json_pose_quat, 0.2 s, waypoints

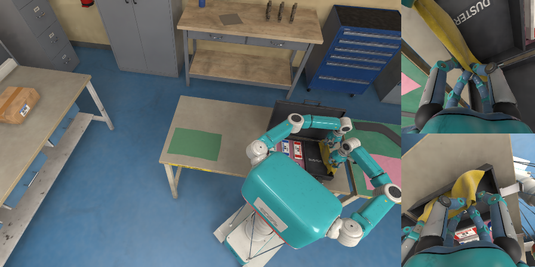R 470 -39 109, 0 0 -100, -84 53 0, 0, tips 0 -11 120, 20 0 123, 0 1 118, -20 0 123. L 577 58 108, 0 0 -100, -85 53 0, 0, tips 0 12 123, 20 0 123, 0 2 118, -21 0 124. Base. Camera -599 -20 1360, 37 45 -82, 77 -63 1
{"right": {"position": [0.470, -0.039, 0.109], "rotation": [0.000, 0.482, -0.876, -0.001], "gripper": 0.000, "thumb": [0.000, -0.011, 0.120], "index": [0.020, 0.000, 0.123], "middle": [0.000, 0.001, 0.118], "ring": [-0.020, 0.000, 0.123]}, "left": {"position": [0.577, 0.058, 0.108], "rotation": [0.001, -0.483, 0.875, -0.002], "gripper": 0.000, "thumb": [0.000, 0.012, 0.123], "index": [0.020, 0.000, 0.123], "middle": [0.000, 0.002, 0.118], "ring": [-0.021, 0.000, 0.124]}, "base": [0.000, 0.000, 0.000]}

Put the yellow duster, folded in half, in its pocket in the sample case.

{"right": {"position": [0.458, -0.024, 0.089], "thumb": [0.000, 0.011, 0.105], "index": [0.021, 0.000, 0.123], "middle": [0.000, -0.025, 0.093]}, "left": {"position": [0.565, 0.073, 0.088], "rotation": [0.000, -0.483, 0.875, -0.003], "thumb": [0.000, -0.014, 0.102], "index": [0.020, 0.000, 0.124], "middle": [0.000, 0.029, 0.091]}, "base": [0.000, 0.000, -0.001]}
